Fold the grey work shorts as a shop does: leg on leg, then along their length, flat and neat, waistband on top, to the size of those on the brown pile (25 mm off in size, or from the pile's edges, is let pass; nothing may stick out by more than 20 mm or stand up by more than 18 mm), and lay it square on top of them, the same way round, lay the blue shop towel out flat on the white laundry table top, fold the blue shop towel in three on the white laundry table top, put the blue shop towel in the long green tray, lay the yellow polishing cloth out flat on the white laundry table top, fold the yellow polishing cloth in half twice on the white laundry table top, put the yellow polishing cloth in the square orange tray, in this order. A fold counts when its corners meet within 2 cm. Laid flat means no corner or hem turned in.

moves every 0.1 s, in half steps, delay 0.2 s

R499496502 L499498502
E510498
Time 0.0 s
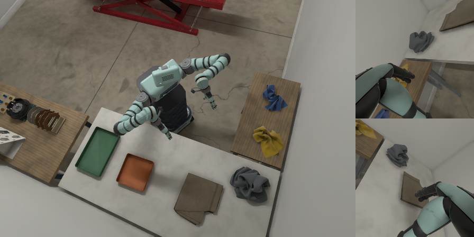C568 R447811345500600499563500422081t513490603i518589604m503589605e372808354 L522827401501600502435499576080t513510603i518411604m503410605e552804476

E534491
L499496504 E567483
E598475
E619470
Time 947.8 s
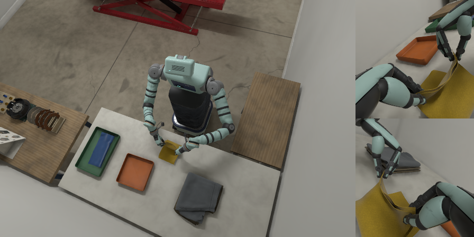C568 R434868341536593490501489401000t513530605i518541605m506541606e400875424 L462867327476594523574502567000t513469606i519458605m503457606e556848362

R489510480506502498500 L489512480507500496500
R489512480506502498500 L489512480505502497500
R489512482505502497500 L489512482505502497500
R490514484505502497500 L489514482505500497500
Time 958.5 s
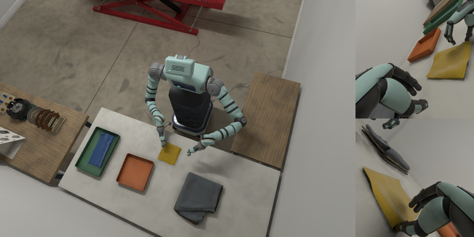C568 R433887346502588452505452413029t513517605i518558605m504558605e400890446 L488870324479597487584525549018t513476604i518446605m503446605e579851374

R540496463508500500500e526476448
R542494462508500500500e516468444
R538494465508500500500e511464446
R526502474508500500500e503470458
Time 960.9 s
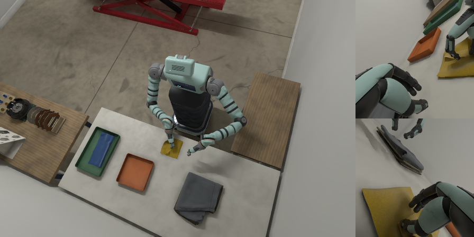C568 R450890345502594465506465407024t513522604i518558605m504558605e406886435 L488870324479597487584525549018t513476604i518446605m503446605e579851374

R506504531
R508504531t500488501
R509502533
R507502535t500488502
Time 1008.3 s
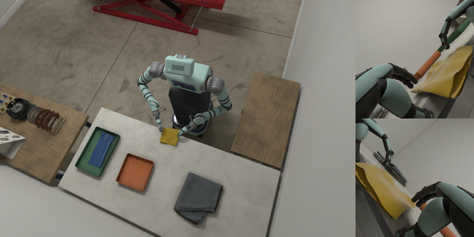C568 R425893380514575435516434427055t513505605i518573605m503573605e381885488 L467892365450576459560564548055t513494605i518427605m503427605e565896426

R505502497496498499500 L492506500497506503500
R505500497496498499500 L490502503499506502500
R505498497496498499500 L490500503499504502500
R505496497 L488500503499504502500
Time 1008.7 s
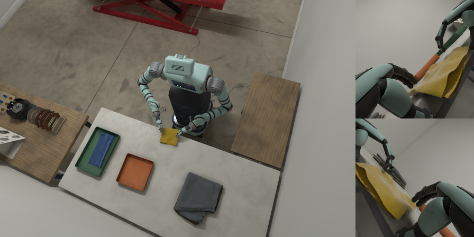C568 R426894379515573433516431429055t513505605i518573605m503573605e382886488 L465894365446574460560567544055t513494605i518427605m503427605e565896424

R507496494 L488498503499502502500
R509498494 L490498503
R509498496 L490498503
R510496497 L489498505
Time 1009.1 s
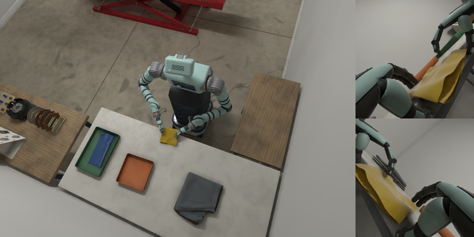C568 R427894377516572432517430430055t513505605i518573605m503573605e383887487 L462894365444573460559569542055t513494605i518427605m503427605e564896423

R512496497 L489496505
R514496496 L489496505
R512496497 L493498504
R508498500 L497498503
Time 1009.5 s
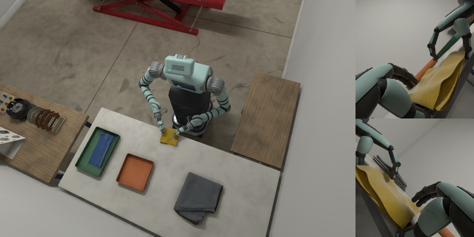C568 R429894376516572432517430430055t513505605i518573605m503573605e384888485 L459894366444573460559568542055t513494605i518427605m503427605e561897423

hold
hold
hold
R502500501 L498498501
R502502501 L496498501
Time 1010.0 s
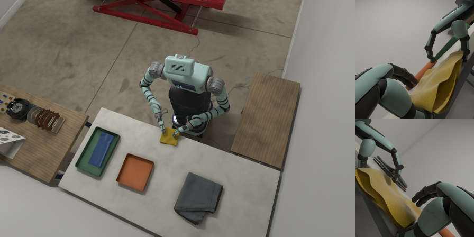C568 R430894376516572432517430430055t512505605i518573605m503573605e386889484 L458895366444573460559568542055t513494605i518427605m503427605e560897424

R506502498 L497496503
R508502498 L497494505
R508498500 L497494505
R506496500 L499492504
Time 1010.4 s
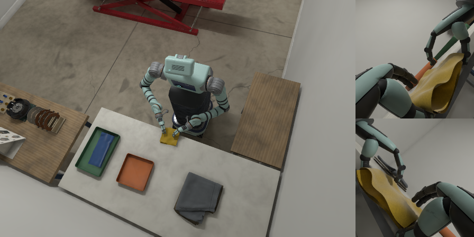C568 R431895376516572432517430430055t512505605i518573605m503573605e386890484 L458894366444573460559569542055t513494605i518427605m503427605e559898424

R504492501 L499490504
R502488501 L501486504
R501484502 L501486504
R501484504 L503486503
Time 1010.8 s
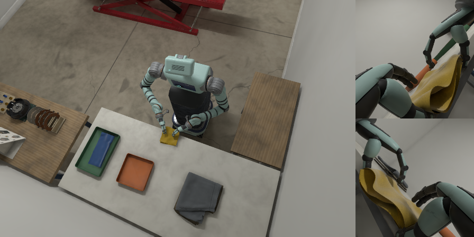C568 R432894375516572432517430430055t512505605i518573605m503573605e387890483 L457893367444573460559568542055t513494605i518427605m503427605e559898424

R503486503 L501486504
R502486501 L500486506
R500486500 L500486506
R500486500 L502488506
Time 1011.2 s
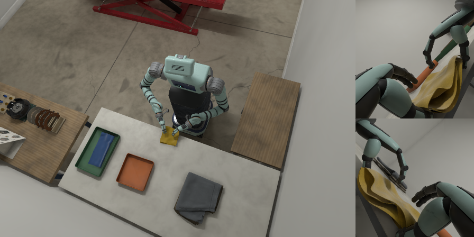C568 R432891376516572432517430430055t512505605i518573605m503573605e386890483 L457891368444573460559568542055t513494605i518427605m503427605e558898424

R502486501 L502490506
R502486501 L502490508
R502488501 L500492506
R502492501
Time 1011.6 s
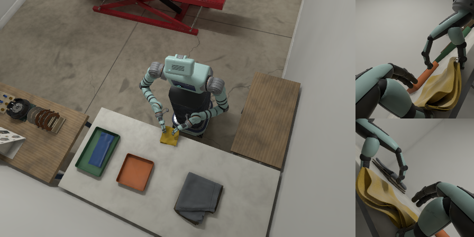C568 R433889376516572432517430430055t512505605i518573605m503573605e386889482 L457889369444573460559568542055t513494605i518427605m503427605e558898424

R502494501 L499496502
hold
hold
hold
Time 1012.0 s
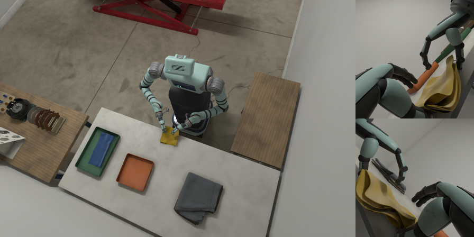C568 R433888375516572432517430430055t512505605i518573605m503573605e385889481 L457888369444573460559569542055t513494605i518427605m503427605e557898424

hold
R501500502t500498500i500502500m500502500
R499504502t500495500i500506500m500505500
R499506502m500505500e492496502
R497508503
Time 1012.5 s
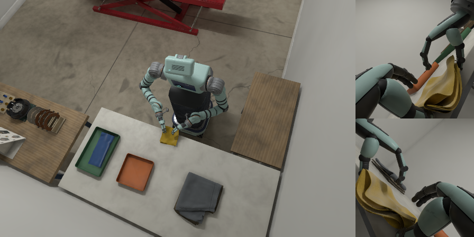C568 R433888376516572432517430430058t512504605i518574605m503574605e385889481 L457888369444573460559569542055t513494605i518427605m503427605e557898424

R497510503
R498510501
R500510500
R502512501
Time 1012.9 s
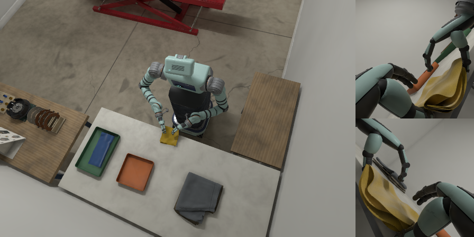C568 R432891376516572432517430430066t512500605i518579605m503578605e385889482 L457888369444573460559568542055t513494605i518427605m503427605e557898424

R502512499
R502510499
R502508499
R501506498
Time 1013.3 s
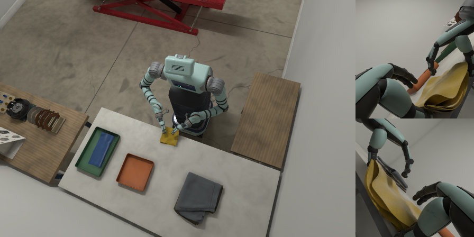C568 R432894375516572432517430430066t512500605i518579605m503578605e386889483 L457888369444573460559568542055t513494605i518427605m503427605e557898424

hold
R502498499
R508498498
R512496497
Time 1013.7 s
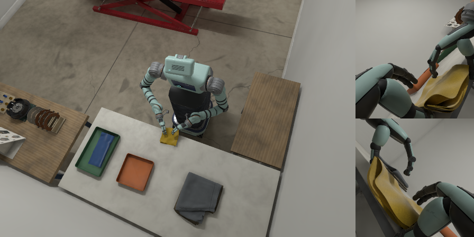C568 R432895375516572432517430430066t512500605i518579605m503578605e387890483 L457888369444573460559568542055t513494605i518427605m503427605e557898424

R512496497
R510496497
hold
hold
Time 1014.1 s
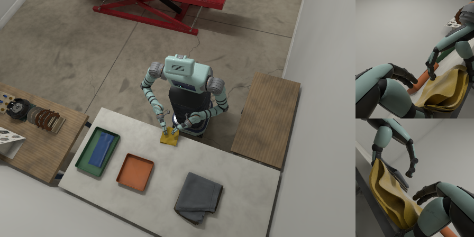C568 R434895374516572432517430430066t512500605i518579605m503578605e388891482 L457888369444573460559568542055t513494605i518427605m503427605e557898424

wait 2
R500498506493500498500
R498498509487500497500
R497496511482500496500
R497496511478500493500
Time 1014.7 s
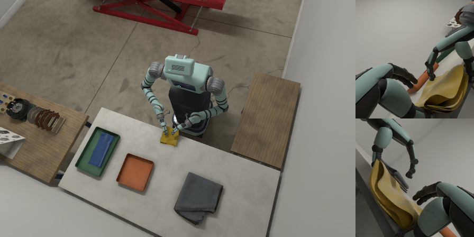C568 R434895374516570431516429432066t512500605i518579605m503579605e390892483 L457888369444573460559568542055t513494605i518427605m503427605e557898424

R497496511476500494500
R497496513476500494500
R497496513476500494500
R497496513476500494500
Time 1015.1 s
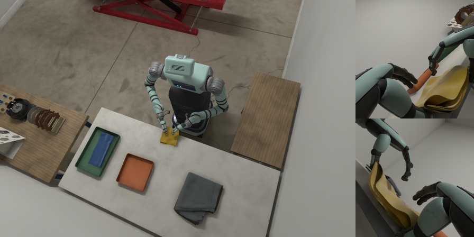C568 R433895376519558421513418444066t512500605i518579605m503579605e397894490 L457888369444573460559568542055t513494605i518427605m503427605e557898424

R497496511473500493500
R497496511473500493500
R497494511476500494500
R497494511476502494500
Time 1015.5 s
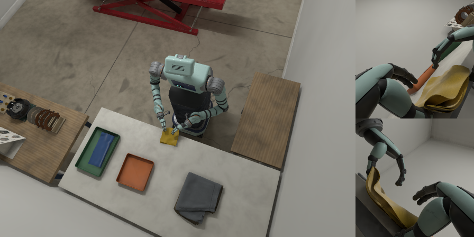C568 R433894378521540411509409461066t512500605i518579605m503579605e409897496 L457888369444573460559568542055t513494605i518427605m503427605e557898424

R498496509480502495500
R500496506486500495500
R499496504
hold
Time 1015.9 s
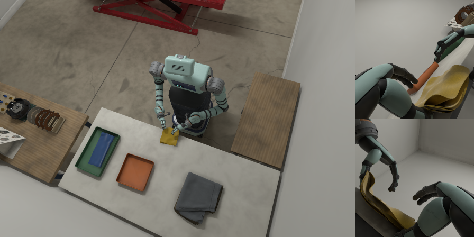C568 R432893380522523405505403477066t512500605i518579605m503579605e418898497 L457888369444573460559568542055t513494605i518427605m503427605e557898424

hold
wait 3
R502498499
hold
hold
